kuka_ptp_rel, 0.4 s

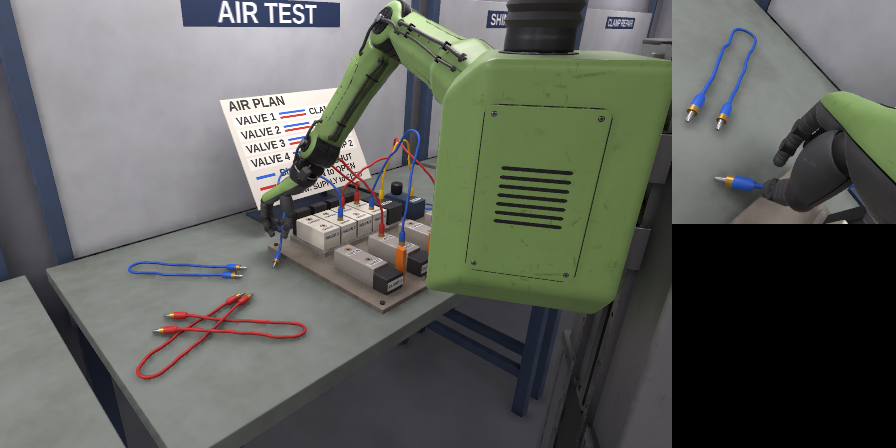R joints -55 126 97 -6 132, 509 -416 921, -4 7 -100, 100 -7 -5, 2, tips 19 32 125, 21 64 125, 6 33 91, -12 74 122. Torso joints 720. Base. Camera 99 489 1361, 26 -88 -39, -96 -29 0

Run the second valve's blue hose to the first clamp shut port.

PTP_REL {A1 -1.42, A2 1.36, A3 -0.09, A4 -0.95, A5 1.32}
SET_torso({t1 -2.4})
